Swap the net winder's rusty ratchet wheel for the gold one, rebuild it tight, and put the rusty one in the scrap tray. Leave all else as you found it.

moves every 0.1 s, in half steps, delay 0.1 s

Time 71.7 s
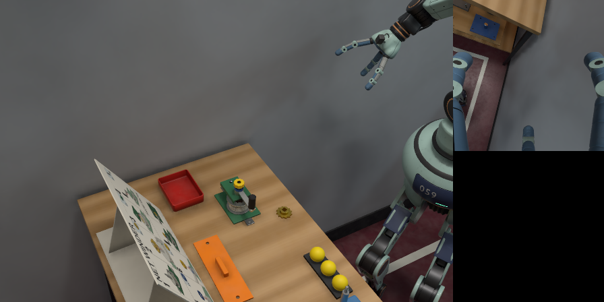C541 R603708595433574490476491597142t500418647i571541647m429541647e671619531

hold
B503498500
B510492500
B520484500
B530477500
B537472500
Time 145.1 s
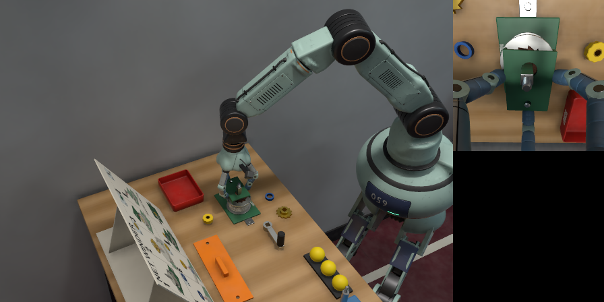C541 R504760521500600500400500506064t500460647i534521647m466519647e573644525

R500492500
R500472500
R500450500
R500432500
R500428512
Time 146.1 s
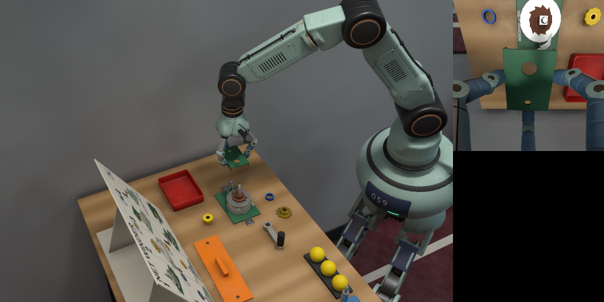C541 R504741541500600500400500506064t500460647i535521646m466519647e579636534

R494548579
R497572559i493493499m507497499
R498586538
R500590521
R501582511
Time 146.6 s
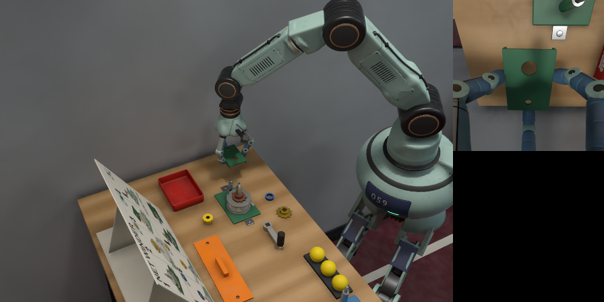C541 R503761555500600500400500506064t500460647i536520647m467520647e569645540

R500560504
R500540500
R501528497i492494498m505496499
R500518500
R500508500
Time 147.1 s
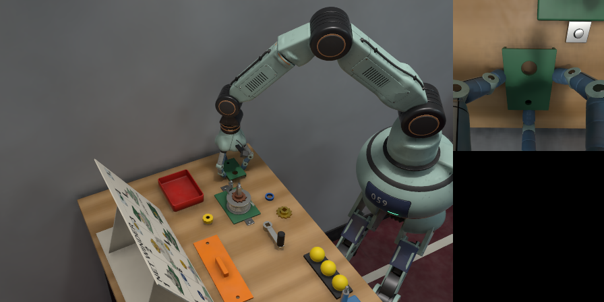C541 R503772555500600500400500506063t500460647i536520647m467519647e564650541

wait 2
Rt500504499i495496499m503497499
Rt500501500i499499500m501499500
Rt500499500i501501500m499501500
Rt500497500i503502500m497502500
Rt500494500i506503500m493504500
Rt500493500i506503500m491505500
Rt500496500i503502500m492505500
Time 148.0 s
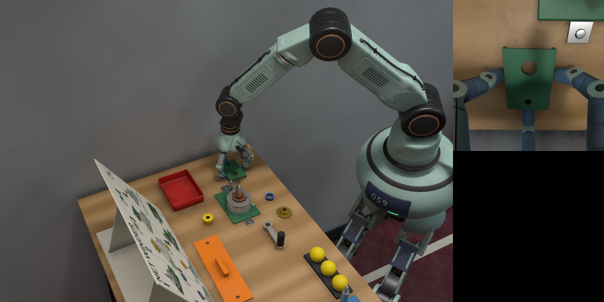C541 R503772555500600500400500506074t500455647i540523647m463522647e564650541

Rm494503500
Rm497501500
Rm501499500
R500492500
R500470500m502499500
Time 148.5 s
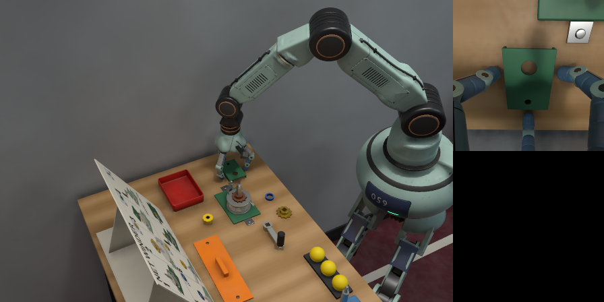C541 R503771555500600500400500506081t500452647i542524647m457525647e565650541

R499442498500496500500t500508500i493496500m507496500
R501416493500486500500t500512500i490494500m510494500
R502400483500476500500t500512500i489494500m510494500
R506402462500474500500t500512500i489494500m511494500
R508414440499472498500t500513500i489494500m511494500
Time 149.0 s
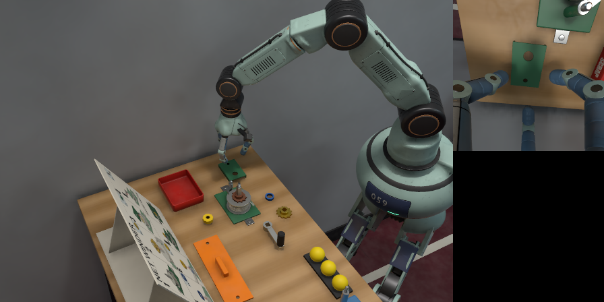C541 R503749551499600500400499491054t500467647i530518647m469518647e575639538

R511442418499472498500t500508500i490494500m511494500
R512468404499472498500t500506500i494497500m505497500
R513488394500472500500t500501499i498499499
R513504394500472500500t500505499i495497498m505497498
R513522401499472498500t500501499i498498499m502499499
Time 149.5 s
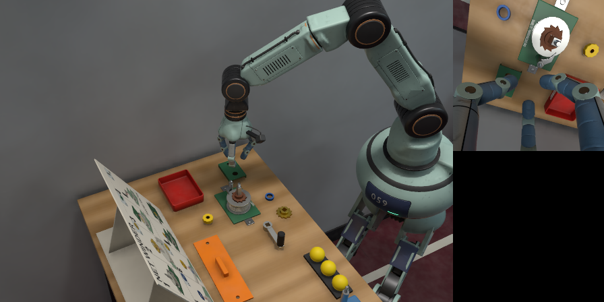C541 R506741525499600500406500465032t500477646i520512646m478513647e582635528

R510538421499476498500t500504499i494497498m505497498
R507548459t500499501i501500501m500500501
R503554489i502501501
R500550500498500501500
R500542500
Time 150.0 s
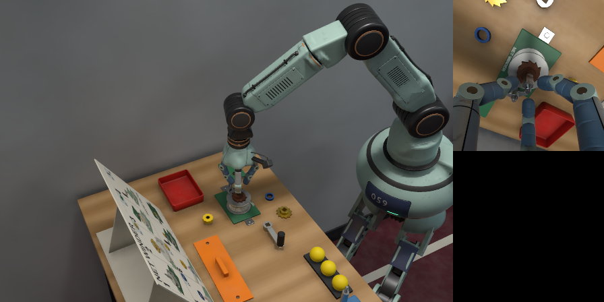C541 R508753515500600500411500455030t500477647i519511646m480512647e577640523

R500536500
R501528502
R500514500
hold
R500500500
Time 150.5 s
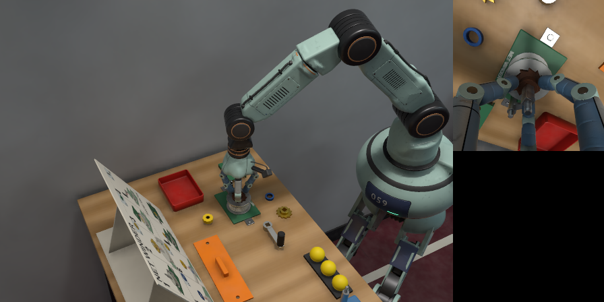C541 R508759514500600500411500455030t500477647i520511647m480512647e575642523

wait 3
R500502500
R502504499
R503506501
R501510502
R500510500
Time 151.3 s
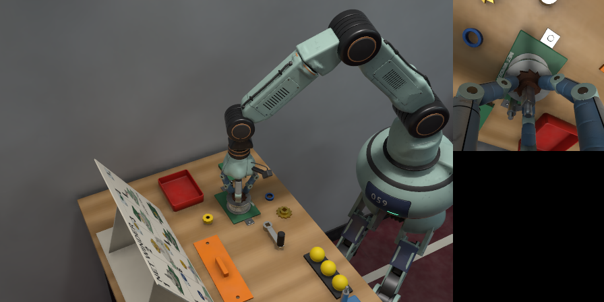C541 R508760515500600500411500455030t500477647i520511647m480512647e575643523

R500500500
hold
R500500500
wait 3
Rt500506500i496498500m505498500
hold
Rt500506500i495498500m505497500
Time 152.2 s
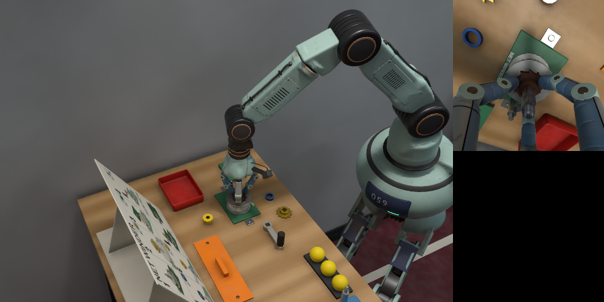C541 R508760515500600500411500455026t500480647i519511647m482511647e575643523

Rt500500499i499500500m502498500
Rt500506497i494496497m506496497
Rt500511495i487492493m512492493
Rt500515493i483490490m517490490
Ri484490491m516491491
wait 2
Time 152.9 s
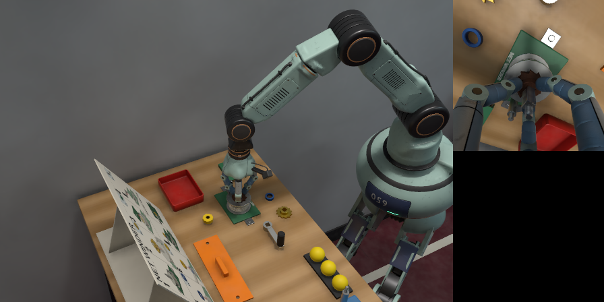C541 R508760515500600500411500455021t500482646i516510646m485509646e575643523

R500484500t500513494
R500468500
R500456500
R499450498
R499446498
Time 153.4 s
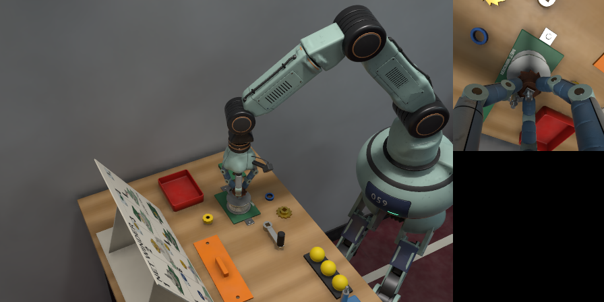C541 R508752515500600500411500455021t500482646i516510646m485509646e578639523

R500440496
R507446468
R512458436
R515474418
R519490411
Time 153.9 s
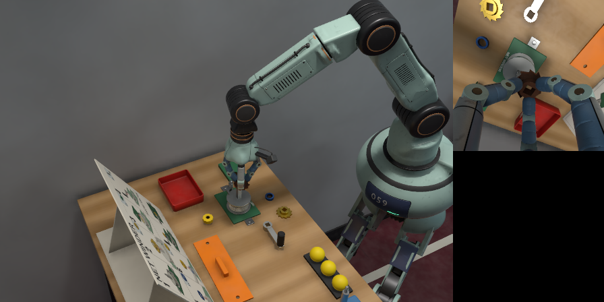C541 R510740503500600500411500455021t500482646i516510646m485510646e585635520

R518504410
R519516411
R516534419
R513554430
R511572450
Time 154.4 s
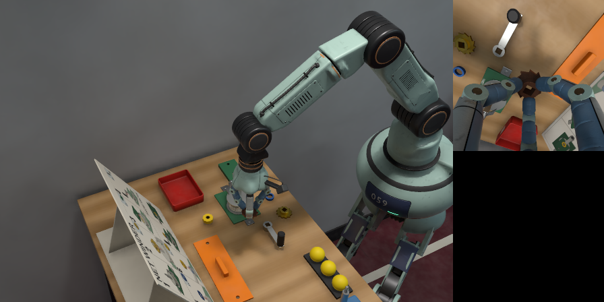C541 R515746480500600500411500455021t500482646i516510646m485510646e583640511

R508584466
R505584481
R502578492m515490491
R501564497500500500500
R502548499
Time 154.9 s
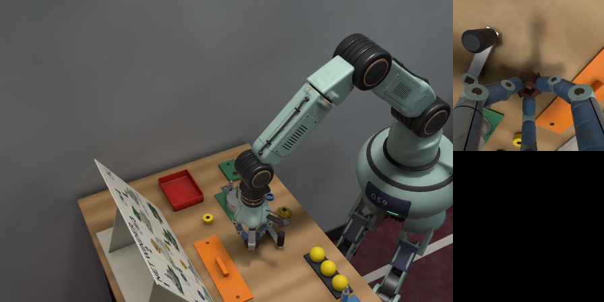C541 R516768475500600500411500455020t500482646i516510646m485509646e576650505

R500526500
R500508500
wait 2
Rt500507497i492495496m508495496
Rt500501500i499500500m501500500
Rt500498500i502501500m498501500
Rt500496500i503502500m497502500
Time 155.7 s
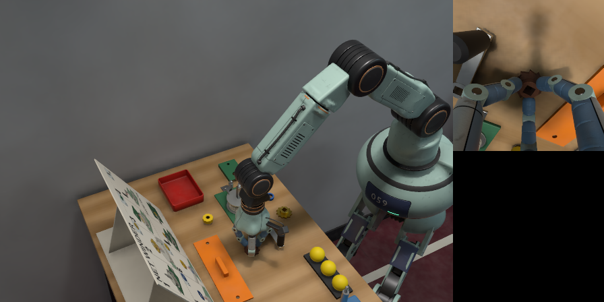C541 R516771475500600500411500455024t500481647i518511647m484510647e574652504

Rt500494500i505502500m495502500
Rt500495500i504502500m495502500
Rm495502500
Ri502501500m496502500
hold
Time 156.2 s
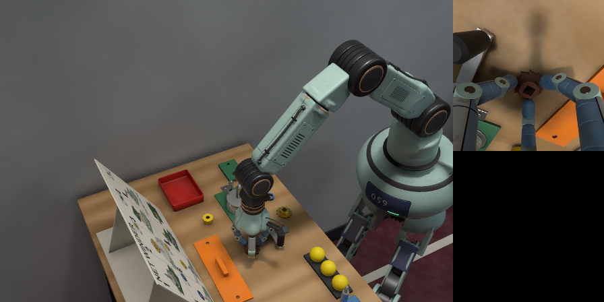C541 R516771475500600500411500455035t500475647i522513646m478513646e574652504

R500498500i502501501m500500501
R500488500i500500501m501499500
R500468500
R506448510500496500500t500502499i497498499m502499499
R518430527500492500500t500507498i492495497m507496498
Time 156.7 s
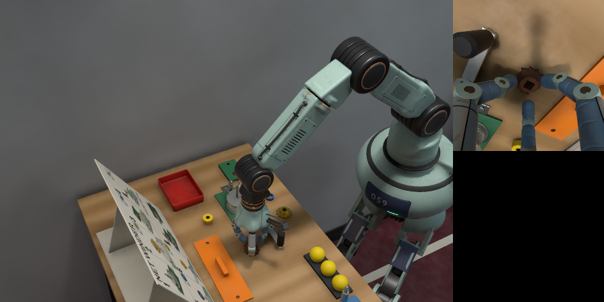C541 R516765476500600500411500454035t500475646i522513647m478513646e577648506

R533432546500488500500t500502499i496498498m503499499
R546452566500486500500t500506498i492495497m508496497
R556476579500486500500t500498501i502501501m499501501
R559490584501486497500i503502502
R558500582501488497500m496502502
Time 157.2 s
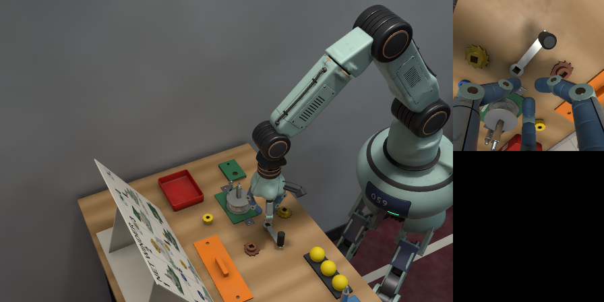C541 R529754493500600499418499443026t500479646i518510646m482511646e590633516

R557508580502488499500
R549516566502488499500
R535526549502490499500
R520524528
R509512511
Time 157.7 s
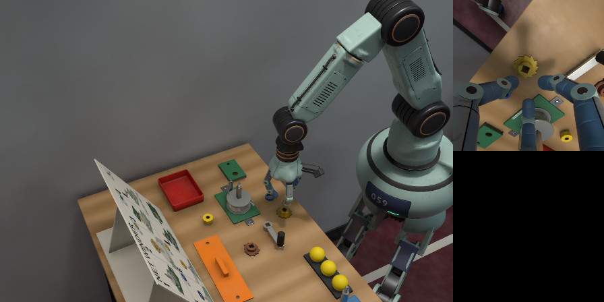C541 R540758508500600500423500436029t500478646i519511647m480512646e595629521

hold
hold
hold
R498516497
R497532495
R498538492
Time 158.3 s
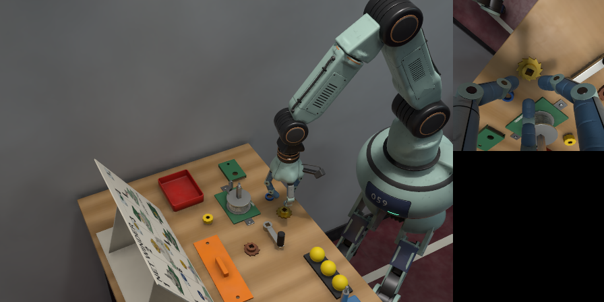C541 R540761508500600500423500436029t500478646i519511647m480512646e592631520

R499536494
R501532497
R500528500
R500516500
hold
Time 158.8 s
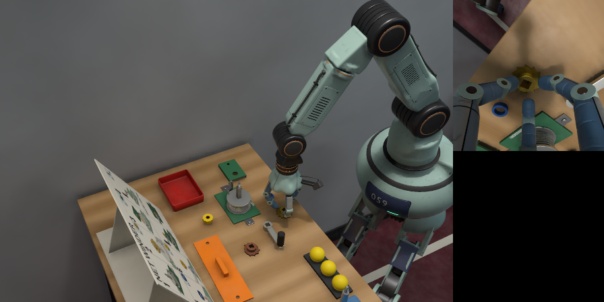C541 R540770508500600500423501436029t500478646i519511647m480512646e587635518

hold
R500500500
R500504500
R500506500
R500508500t500499501
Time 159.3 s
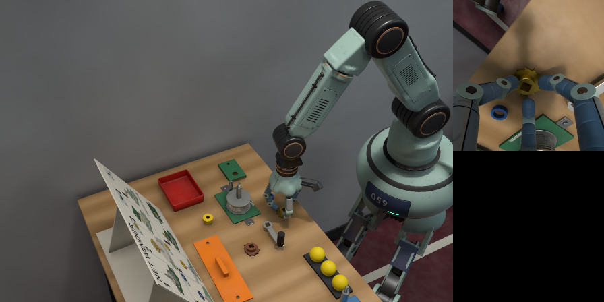C541 R540770508500600500423500436030t500477646i519511647m480512646e586635518

R500510500
R502512499
R500500500
hold
hold
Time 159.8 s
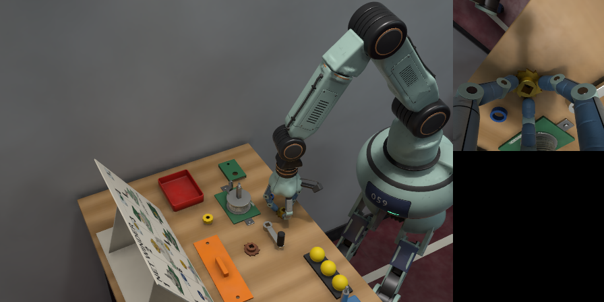C541 R540771507500600500423500436030t500476647i520512647m480512646e586635518

Rt500501499
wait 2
Rt500505500i496497500m503498500
Rm504498500
Rt500499500i496497500m504498500
Ri500499500m504498500
Rm504498500
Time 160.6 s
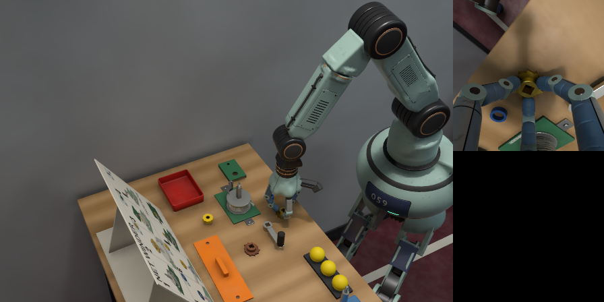C541 R540771507500600500423500436025t500478647i517510647m484510646e586635518

Rt500501500i498499500m500499500
Rt500507498i492496497m506496497
Rt500510496i488493494m510494494
Rt500507497i491495495m507496495
R500498500t500502499i498499498m501500498
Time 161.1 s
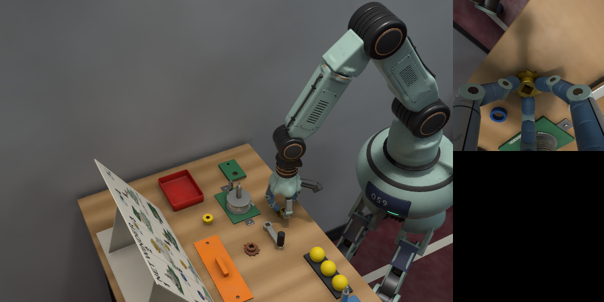C541 R540771508500600500423500436021t500479646i515509646m485508646e586635518

Rt500498500i503502500m496503500
Ri504502500m495503501
Rt500498501i504502501
hold
hold
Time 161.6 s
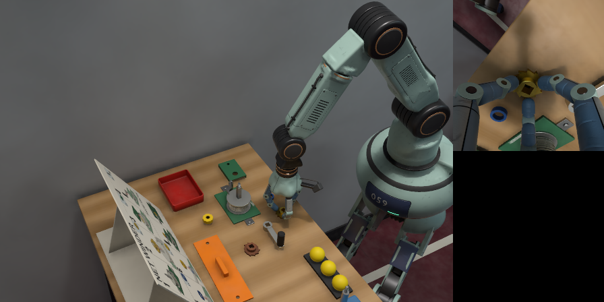C541 R540771508500600500423500436031t500476647i520512647m480511646e586635518

hold
R500486500
R500470500
R500460500
R500460500
R500460500
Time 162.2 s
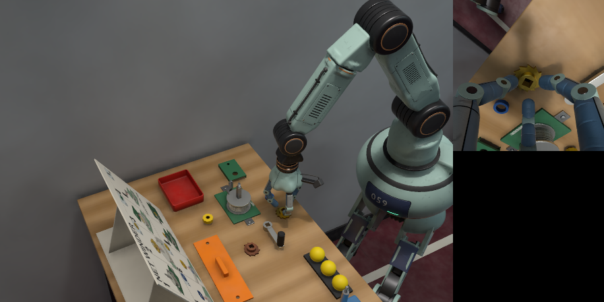C541 R540764507500600500423500436031t500476647i520512647m480512646e591631519

R500460500
R500474500
R500490500
hold
hold
